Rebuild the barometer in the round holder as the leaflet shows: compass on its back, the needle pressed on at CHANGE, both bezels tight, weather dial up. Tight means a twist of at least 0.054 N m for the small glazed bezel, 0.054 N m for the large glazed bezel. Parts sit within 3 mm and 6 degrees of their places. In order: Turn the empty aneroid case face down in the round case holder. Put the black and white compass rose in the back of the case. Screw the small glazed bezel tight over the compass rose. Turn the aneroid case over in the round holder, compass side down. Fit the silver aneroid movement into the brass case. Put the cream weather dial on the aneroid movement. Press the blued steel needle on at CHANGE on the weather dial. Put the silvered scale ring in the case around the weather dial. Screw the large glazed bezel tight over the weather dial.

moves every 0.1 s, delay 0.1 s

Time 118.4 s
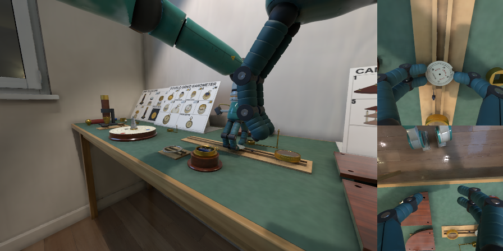C509 R526505278500600500426500568063t500460645i512539646m488539647e597444254 L539536358500600500568500573041t500530629i512472631m488472631e475450335

Lt500497499i500502499m500502499
Lt500497499
Lt500496499i500503499m500503499
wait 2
L500498500
L499493500
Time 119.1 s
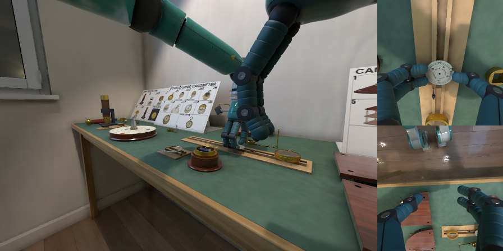C509 R526505278500600500426500568063t500460645i512539646m488539647e597444254 L539536358500600500568500573037t500528629i512473630m488473630e475449335

L496483497500501500500
L492475493500504500500
L481475483500509500500
L469480474500513500500
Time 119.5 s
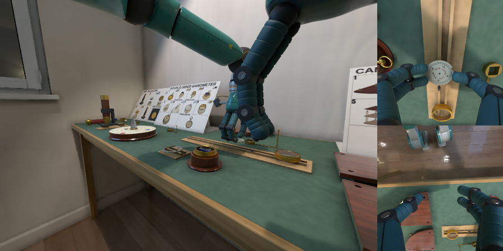C509 R526505278500600500426500568063t500460645i512539646m488539647e597444254 L535527355500600500573500568037t500528629i512473630m488473630e468443335

L463486468500516500500e459479498
L462491467500517500500e461482496
L463497467499516501500
L465501470499515501500
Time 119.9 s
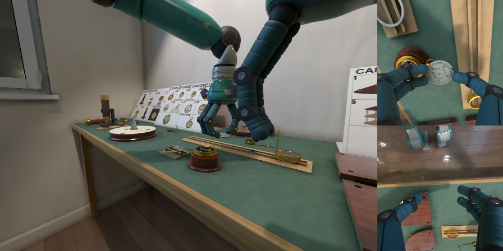C509 R526505278500600500426500568063t500459645i512539646m488539647e597444254 L519523341500600501587499549037t500528629i512473630m488473630e451436334

L473502477499512501500
L483502485499508500500
L492501493
hold
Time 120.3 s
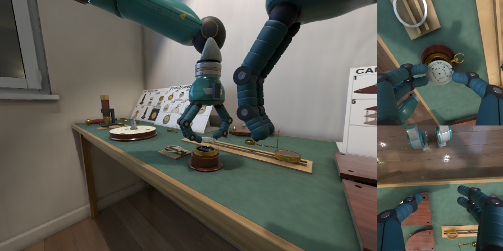C509 R526505278500600500426500568063t500459645i512539646m488539647e597444254 L511524334501600500593499537037t500528629i512473630m488473630e442436333

L500500500500500501500
hold
L500502500
L500507500500499500500
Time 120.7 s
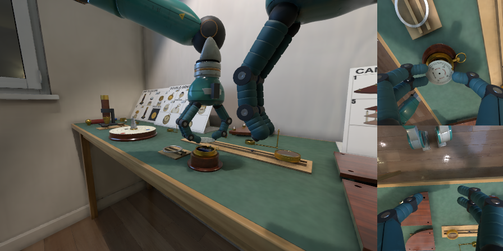C509 R526505278500600500426500568063t500460645i512539646m488539647e597444254 L511524334500600500593500537037t500528629i512473630m488473630e443436333

L500512499
L500512499500499500500
L501509500
L500505500
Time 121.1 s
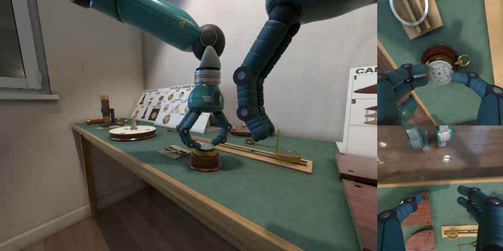C509 R526505278500600500426500568063t500460645i512539646m488539647e597444254 L511528333500600500592500539037t500528629i512473630m488473630e444438334

L500502500
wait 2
Lt500498499i500501500m500501500
Lt500499500i500501500m500501500
Lt500502500i500498500m500498500
Lt500503500i500497500m500497500
Lt500505500i500495500m500495500
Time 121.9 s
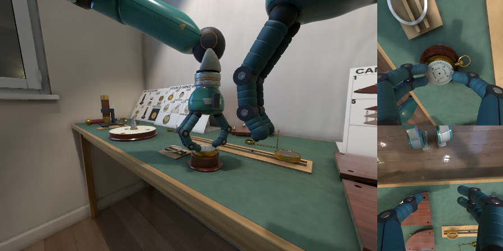C509 R526505278500600500426500568063t500460645i512539646m488539647e597444254 L511529333500600500592500539039t500529629i512472630m488473630e444438335

Lt500504501
Li500496501m500496501
Li500498501m500498501
L500498500t500501500
L500495500
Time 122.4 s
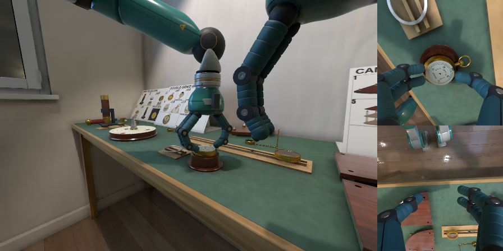C509 R526505278500600500426500568063t500460645i512539646m488539647e597444254 L511529333500600500592500539048t500533630i512468631m488468631e444438334

L500490500
L500484500
L500483500e496491496
L500487500
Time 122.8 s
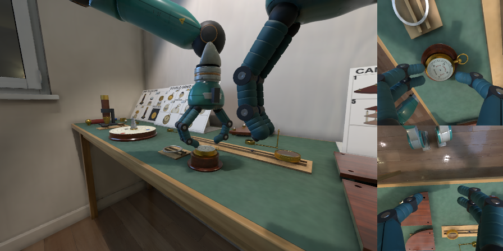C509 R526505278500600500426500568063t500459645i512539646m488539647e597444254 L511524333500600500592500539049t500533630i512468631m488468631e443435333

L500492500
hold
hold
hold
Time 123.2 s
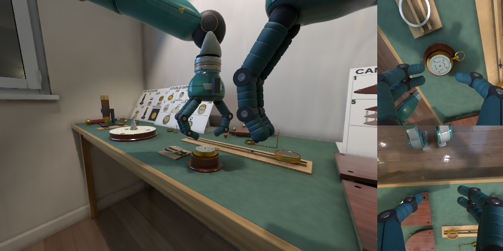C509 R526505278500600500426500568063t500460645i512539646m488539647e597444254 L511521333500600500592500539049t500533630i512468631m488468631e442435333

L507500503500497500500t500495499i500505499m500505499
L516500507500494500500
L529500511500490500500m500504500
L540501516500487500500t500494500i500505500m500505500
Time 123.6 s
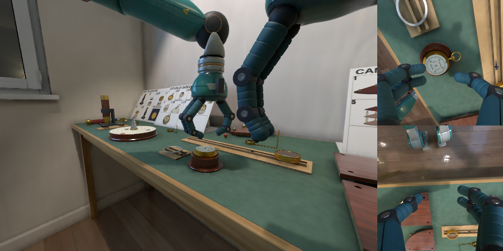C509 R526505278500600500426500568063t500460645i512539646m488539647e597444254 L515521335500600500590500544041t500529629i512472630m488472630e449435334

L545505518500485500500i500505500m500505500
L546510519500485500500t500499500i500501500m500501500e547509499
L544516517500485499500t500499499i500501499m500502499
L539519516501486499500t500502500i500501500m500501500
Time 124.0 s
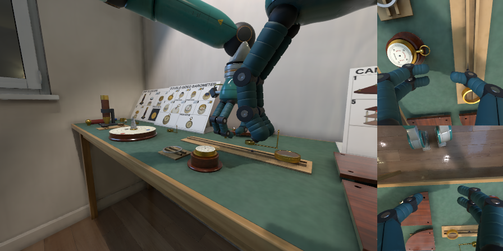C509 R526505278500600500426500568063t500460645i512539646m488539647e597444254 L535524343499600499578501563033t500526629i512475630m488475630e469440333

L529517512501490499500t500500499i500502500m500502500
L519511508501494499500t500499501
L509505504t500498500
L502501501500499500500
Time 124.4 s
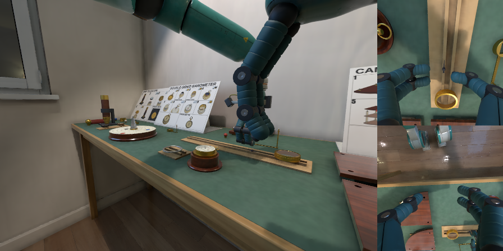C509 R526505278500600500426500568063t500460645i512539646m488539647e597444254 L546530348500600500569500573031t500525629i512477630m488477630e478445333

Li500501500m500501500
Li500500501m500500501
L500501500t500497500i500503500m500504500
L500507501t500489500i500510500m500510500
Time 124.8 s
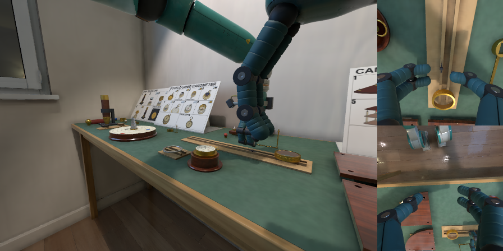C509 R526505278500600500426500568063t500460645i512539646m488539647e597444254 L546530348500600500568500573029t500524629i512478631m488478631e478445333

L501514502500499500500t500498499i500502499m500502499
L501515502t500499500i500502500m500502500
L501511501t500499500i500505500m500504500
L500505500i500504501
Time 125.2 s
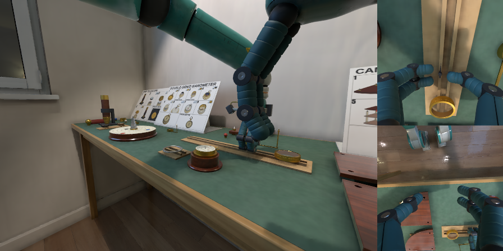C509 R526505278500600500426500568063t500460645i512539646m488539647e597444254 L546535348500600500568500574019t500519629i512483630m488483630e480448333

Lt500496500i500505500
Lt500496500
Lt500499499
Lt500499499i500502499m500502499
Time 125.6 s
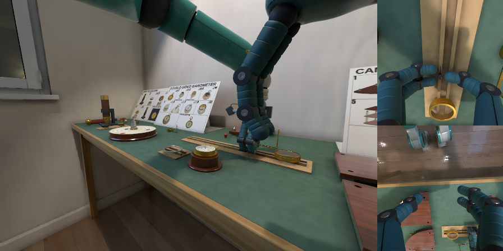C509 R526505278500600500426500568063t500459645i512539646m488539647e597444254 L546536348500600500568500574011t500515628i512488630m488487630e480448333

Lt500499499i500503499m500503499
Lt500498499
Lt500498501i500502501m500502501
Lt500496502i500504501m500504501
Li500504501m500504501
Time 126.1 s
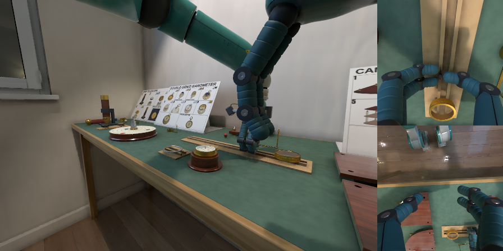C509 R526505278500600500426500568063t500460645i512539646m488539647e597444254 L546536348500600500568500574005t500513629i512491631m488490631e480448333

Lt500496500i500505500m500505500
Lt500495500i500501500m500501500
Lt500495500
Lt500499499i500502499m500502499
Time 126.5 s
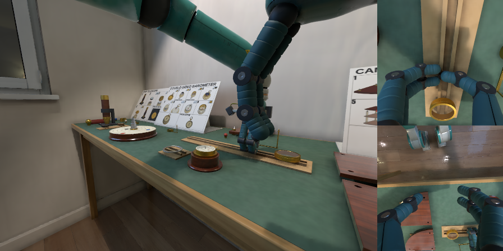C509 R526505278500600500426500568063t500460645i512539646m488539647e597444254 L546535348500600500568500574000t500509630i512492632m488492632e480448333

L500501500t500498497i500505497m500505497
hold
hold
Li500504498m500504498
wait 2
L501499501
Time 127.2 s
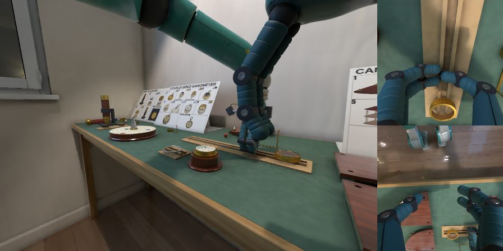C509 R526505278500600500426500568063t500460645i512539646m488539647e597444254 L546536348500600500568500574000t500510630i512493631m488493631e480448333

L501497501
L500493501
L498485499500503500500
L494480497500509500500
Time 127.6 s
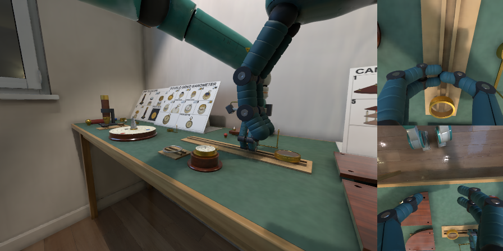C509 R526505278500600500426500568063t500459645i512539646m488539647e597444254 L546533348500600500569500572000t500508628i512495630m488494630e479447333

L485480494500520500500
L475485490500532500500e472485503
L471489488500538500500
L470492487500539500500
